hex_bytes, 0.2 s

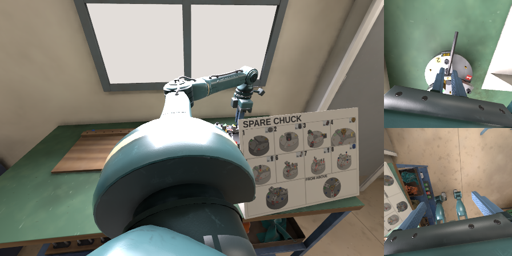R 451 156 -81, 0 100 0, 18 0 -98, 110. L 217 370 609, 1 100 1, 6 1 -100, 17. Base. Head 80 34. Camera 489, 0 56 83, 100 0 0

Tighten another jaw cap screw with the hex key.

800800800800800800000800800800800800800FF7800800800800800
